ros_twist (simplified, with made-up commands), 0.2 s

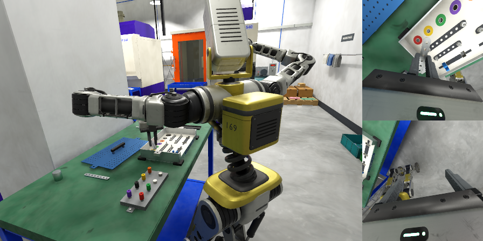R 293 -362 322, 0 0 -100, 0 -100 0, 110. L 353 196 86, 0 0 -100, -20 -98 0, 16. Base. Camera -458 479 478, 83 -46 -32, -50 -86 -5

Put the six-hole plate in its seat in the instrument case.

right_twist: {linear: {x: 0.000, y: 0.000, z: 0.000}, angular: {x: 0.00, y: 0.00, z: 0.00}}
right_gripper: {position: 0.110}
left_twist: {linear: {x: -0.009, y: -0.162, z: -0.010}, angular: {x: 0.02, y: 0.01, z: -1.39}}
left_gripper: {position: 0.000}
cmd_vel: {linear: {x: 0.000, y: 0.000}, angular: {z: 0.00}}
